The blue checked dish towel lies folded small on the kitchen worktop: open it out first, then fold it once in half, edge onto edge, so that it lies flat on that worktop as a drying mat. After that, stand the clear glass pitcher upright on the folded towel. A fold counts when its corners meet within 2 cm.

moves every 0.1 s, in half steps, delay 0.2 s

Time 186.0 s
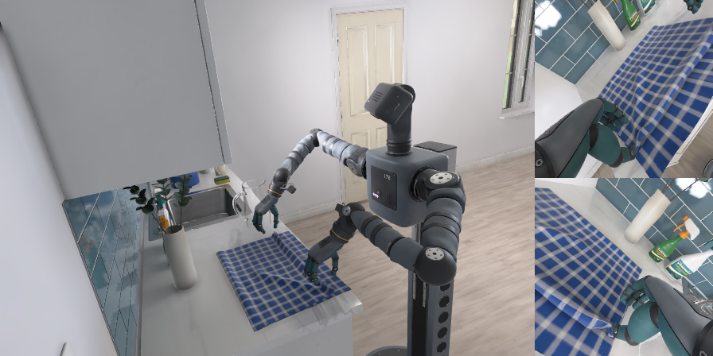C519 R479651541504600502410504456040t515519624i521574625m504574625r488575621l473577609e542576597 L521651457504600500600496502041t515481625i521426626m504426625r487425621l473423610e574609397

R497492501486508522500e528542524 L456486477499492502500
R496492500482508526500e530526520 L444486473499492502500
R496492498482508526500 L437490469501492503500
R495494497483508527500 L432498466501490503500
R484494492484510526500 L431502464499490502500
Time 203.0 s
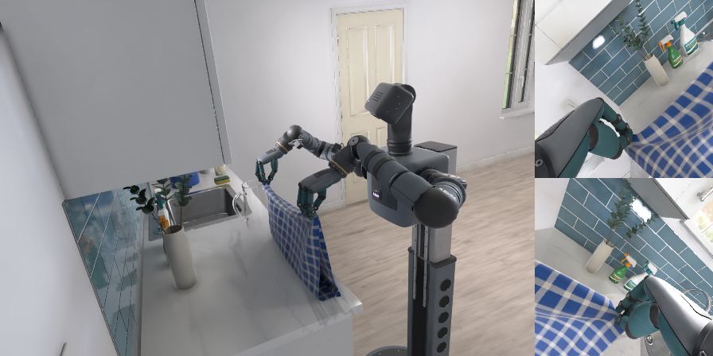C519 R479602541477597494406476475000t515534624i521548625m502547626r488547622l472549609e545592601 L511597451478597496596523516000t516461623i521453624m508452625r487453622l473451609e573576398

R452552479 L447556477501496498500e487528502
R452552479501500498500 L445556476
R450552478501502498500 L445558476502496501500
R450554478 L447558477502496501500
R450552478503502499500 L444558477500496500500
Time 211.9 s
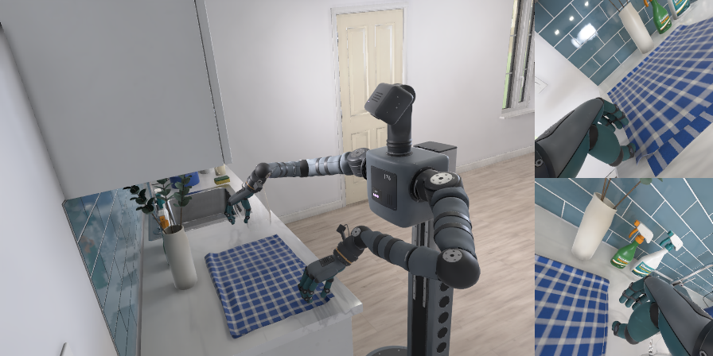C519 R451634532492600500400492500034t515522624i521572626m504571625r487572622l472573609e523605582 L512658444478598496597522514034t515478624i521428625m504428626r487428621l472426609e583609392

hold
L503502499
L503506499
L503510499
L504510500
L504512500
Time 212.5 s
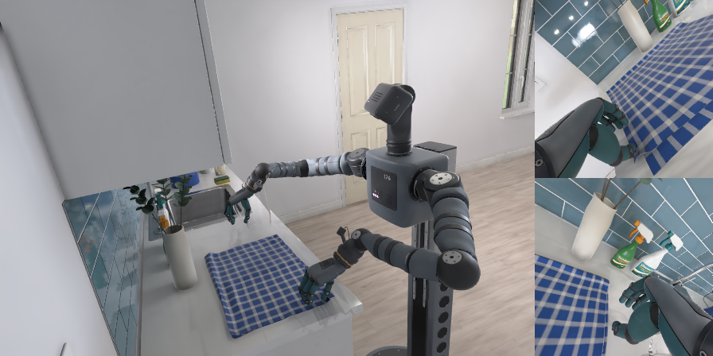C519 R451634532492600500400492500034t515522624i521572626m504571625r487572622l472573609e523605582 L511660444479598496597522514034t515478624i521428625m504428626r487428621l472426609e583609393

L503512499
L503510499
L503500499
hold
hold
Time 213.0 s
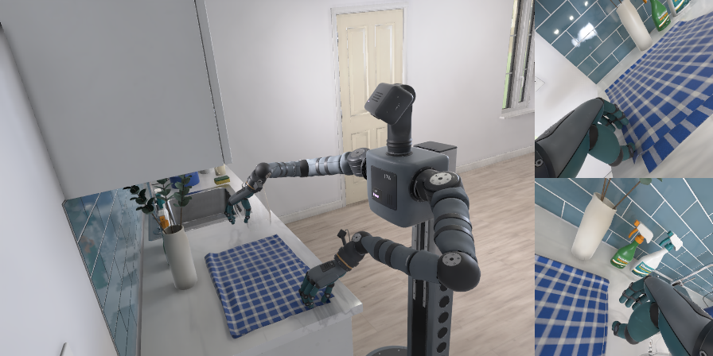C519 R451634532492600500400492500034t515522624i521572626m504571625r487572622l472573609e523605582 L512662444479598496597522514033t514477624i521428625m504428626r487428621l472426609e583611393

Lt501501500
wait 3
L503500499501500503500t500502501
hold
L504502500501500503500
L506504501
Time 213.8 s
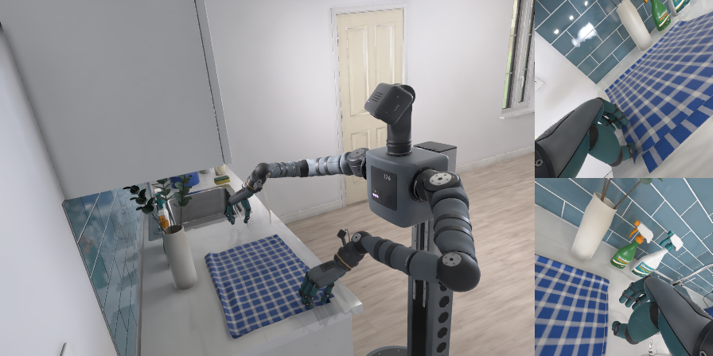C519 R451634532492600500400492500034t515522624i521572626m504571625r487572622l472573609e523605582 L512662444478597496597522514034t515477624i521428625m504428626r487428621l472426609e584611393

L509504505t501502500
L512504507
L516504508
L516506508t501504500
L514506507
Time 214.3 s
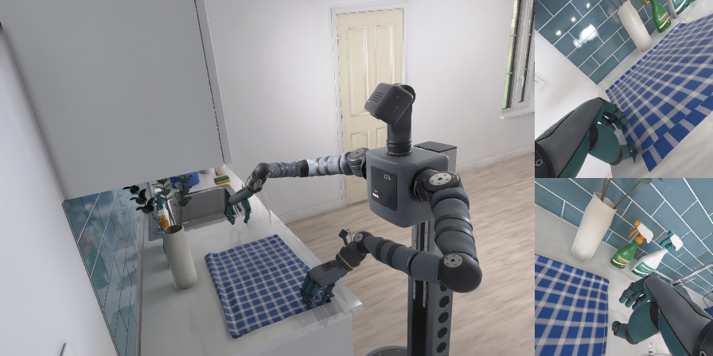C519 R451634532492600500400492500034t515522624i521572626m504571625r487572622l472573609e523605582 L513662445477597497596523514033t515476624i521428625m504428626r487428621l472426609e584611393

L514506507
L512506507t500506501
L511506506
L510506503t500507502
Lt501508502
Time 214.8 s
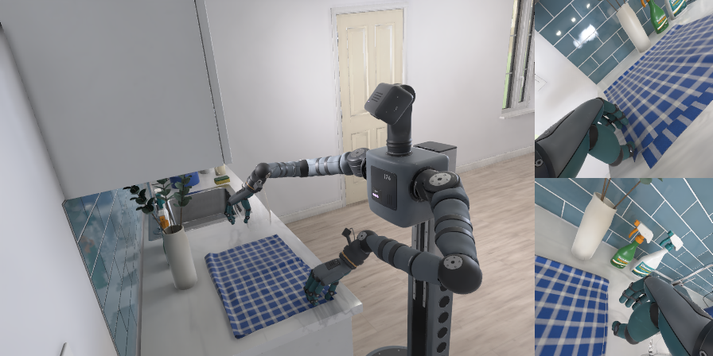C519 R451634532492600500400492500034t515522624i521572626m504571625r487572622l472573609e523605581 L515662446477597497596524514032t515475624i521428625m504428626r487428621l472426609e585613393

L506506501
Lt501509501
hold
L503500499t501509501
L504492500501498498500t501509501
L506482501502496496500
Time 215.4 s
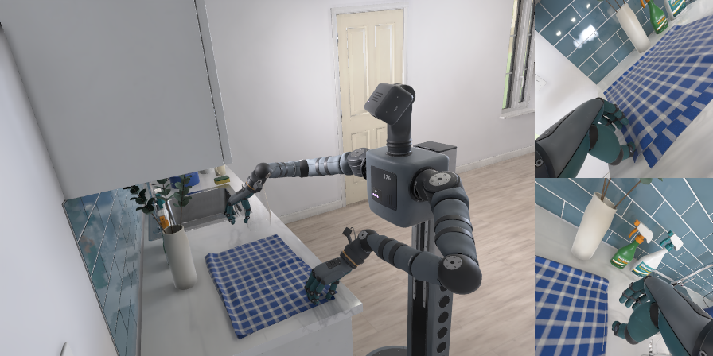C519 R451634532492600500400492500034t515522624i521572626m504571625r487572622l472573609e523605581 L516662447477597497596523514033t515477624i521428625m504428626r487428621l472426609e585613393

L508478502502490496500
L512486504502480496500t499496499
L515494506503472495500t499494499
L514494507501468494500t499494499
L515494506501466494500
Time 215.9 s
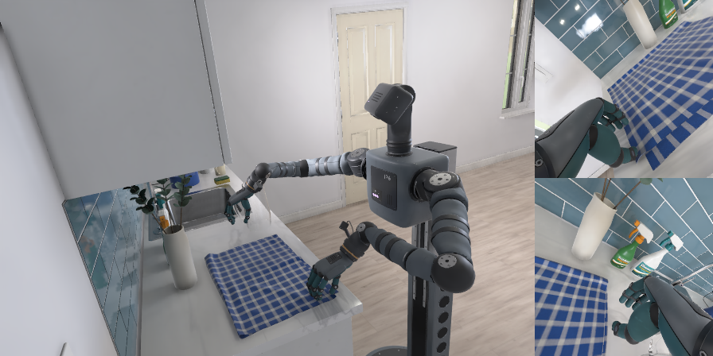C519 R451634532492600500400492500034t515522624i521572626m504571625r487572622l472573609e523605581 L518659448481598496595519525039t515483625i521428625m504428626r487428621l472426609e582612394

L515496506501466494500
L515496506503466495500e460510529
L515496506503466495500
L514498503503466495500e467506528
L512502504504468493500e459474522
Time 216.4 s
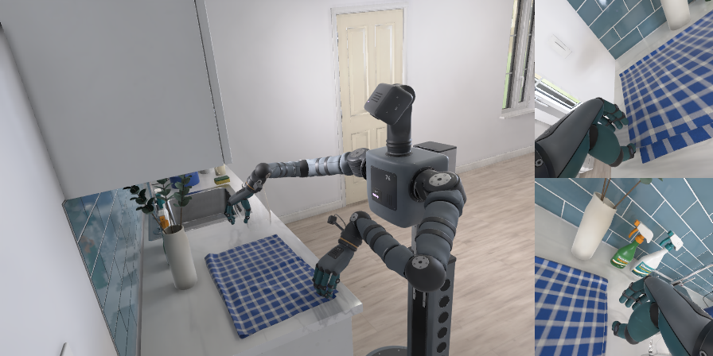C519 R451634532492600500400492500034t515522624i521572626m504571625r487572622l472573609e523605582 L522657449488599493583514555035t515478624i521428625m504428626r487428621l472426609e571617402

L510502503505468496500e452442518
L508502502504466497500e454438519
L509502500505466496500e464450522
L509502500505468496500e472460519
L509502500504472497500e478474520
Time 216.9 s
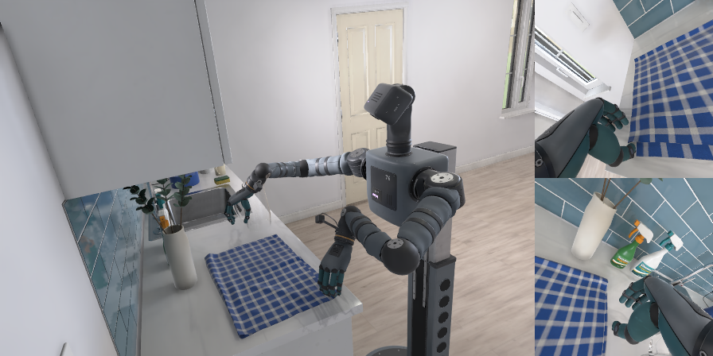C519 R451634532492600500400492500034t515522624i521572626m504571625r487572622l472573609e523605582 L524658450495600494562508578035t515478624i521428625m504428626r487428621l472426609e560608408

L506502501501478498500e484484514
L504500500501488498500
hold
hold
hold
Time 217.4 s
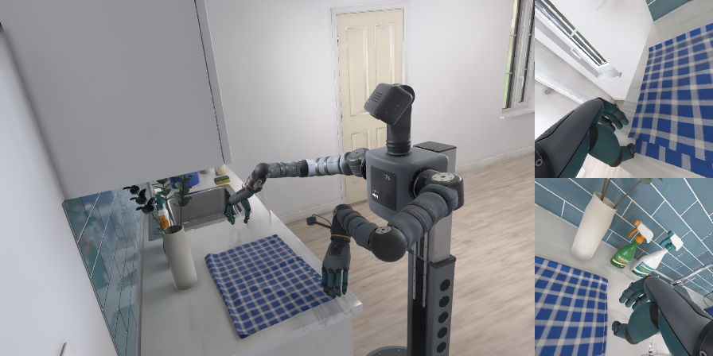C519 R451634532492600500400492500034t515522624i521572626m504571625r487572622l472573609e523605582 L525658451498600495545505589035t515478624i521428625m504428626r487428621l472426609e555602412

L503500499i500501500m500501500l500501500
L503504499t500496500i500505500m500505500r500504500l500506500
L504508500m500505500e497492501
L506510501t500496500i500505500m500505500r500504500l500505500e496492503
L506510501t500496500i500505500m500505500r500504500l500504500e497494501
L506510501t500496500r500504500e497496501
L504510500t500496500r500504500e498496499
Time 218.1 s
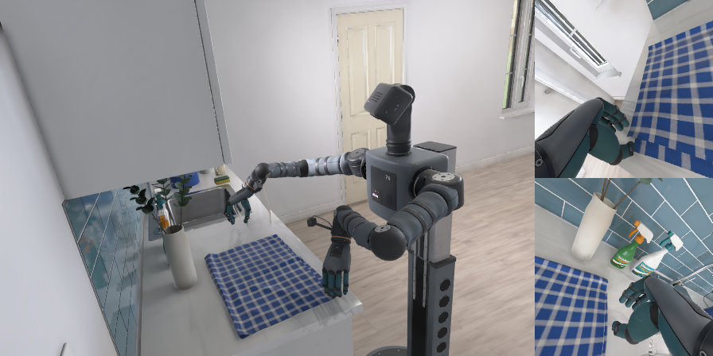C519 R451634532492600500400492500034t515522624i521572626m504571625r487572622l472573609e523605582 L526660451498600495545505589026t515474624i521433625m504433626r487432621l472432609e554601412

L504510500t500497499i500502499m500502499e497496501
L505510498t500500501i500501500m499500500r500501500e498500504
L503510499t500498500i500501500m500501500e499502502
L503512499t500494498i500503499m500502499e498502504
L503500499t500499500i500499500m500499500
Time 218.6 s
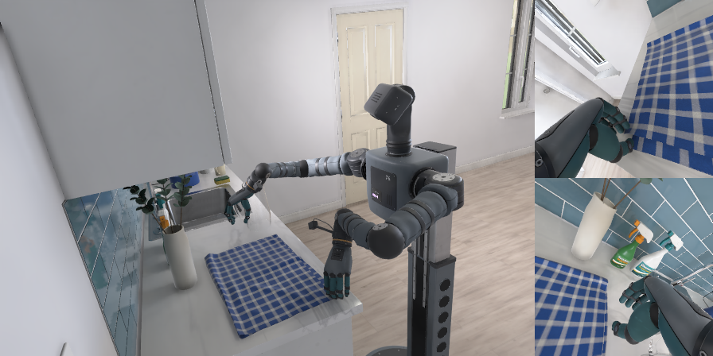C519 R451634532492600500400492500034t515522624i521572626m504571625r487572622l472573609e523605582 L526663451498600495545505589017t515470624i521438625m504438625r487436621l472435609e554601413

Lt501500500m500499500
hold
hold
R504496500
hold
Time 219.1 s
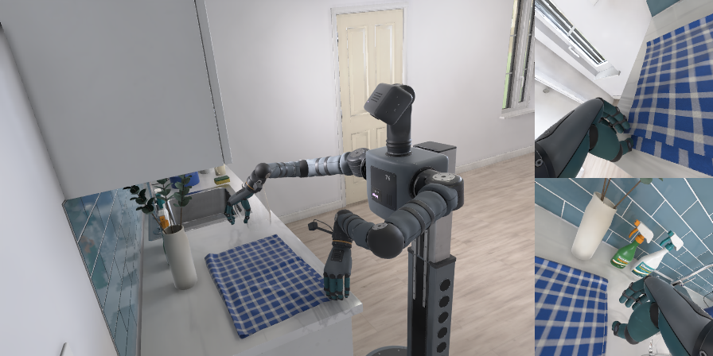C519 R451634532492600500400492500034t515522624i521572626m504571625r487572622l472573609e523605581 L526663451498600495545505589016t515469624i521437625m504437625r487436621l472435609e554600413

hold
Lt500501501
hold
L503502499
L503506499
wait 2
Lt501500500
